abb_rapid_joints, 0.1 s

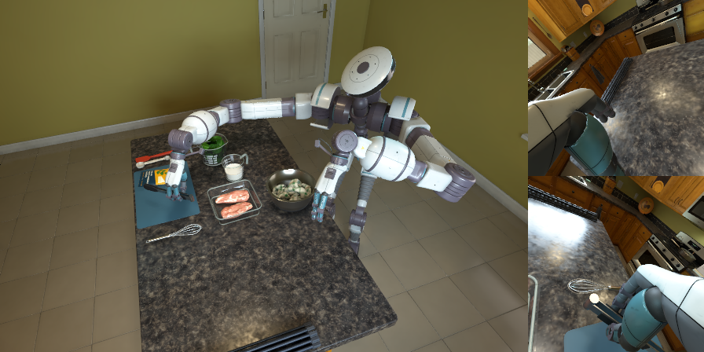R joints 113 67 -69 75 82 -65 1, 845 -595 122, 0 0 -100, 100 9 0, 15, tips 21 37 153, 29 73 154, 6 72 154. L joints 124 33 -70 108 63 -98 68, 744 28 238, 0 0 -100, -100 0 0, 119, tips 22 14 152, 30 -130 154, 6 -130 154. Torso joints 383. Camera 1636 253 1156, -67 -36 -65, -45 89 -3
T_ROB_R: MoveAbsJ [113.0,67.1,-68.8,74.9,82.4,-65.4,1.1], vmax, fine, tool0;
T_ROB_R: g_MoveTo 15.2;
T_ROB_R: Set_thumb [21.2,36.8,152.6];
T_ROB_R: Set_index [29.4,72.7,154.3];
T_ROB_R: Set_middle [5.5,72.0,153.9];
T_ROB_L: MoveAbsJ [123.9,33.0,-69.7,107.9,63.1,-98.3,67.8], vmax, fine, tool0;
T_ROB_L: g_MoveTo 119.0;
T_ROB_L: Set_thumb [21.5,13.5,151.9];
T_ROB_L: Set_index [29.9,-129.6,153.6];
T_ROB_L: Set_middle [5.8,-130.2,154.5];
Set_torso [383.2];

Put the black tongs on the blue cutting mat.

T_ROB_R: MoveAbsJ [110.2,69.4,-67.7,73.5,86.3,-63.9,-6.0], vmax, fine, tool0;
T_ROB_R: g_MoveTo 0.3;
T_ROB_R: Set_thumb [25.3,65.6,142.3];
T_ROB_R: Set_index [29.0,52.4,146.2];
T_ROB_R: Set_middle [6.2,62.1,149.4];
T_ROB_L: MoveAbsJ [123.9,33.0,-69.7,107.8,63.1,-98.3,67.8], vmax, fine, tool0;
